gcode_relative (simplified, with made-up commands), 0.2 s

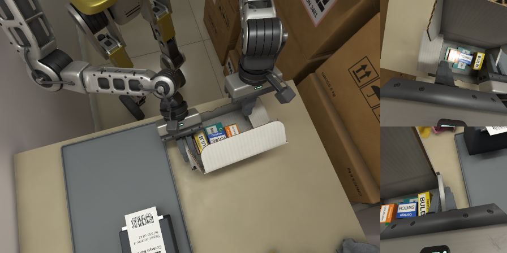R 543 -191 45, 71 -29 -64, -38 -92 0, 10. L 565 -11 123, 29 -12 -95, -38 -92 0, 0. Base. Camera 607 -250 642, -20 19 -96, 67 74 1

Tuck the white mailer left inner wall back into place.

T1 G91 G1 X0.0 Y0.0 Z0.0 A0.0 B0.0 C0.0 S9.7
T2 G91 G1 X8.8 Y-12.5 Z-23.0 A0.5 B2.0 C-0.1 S0.1
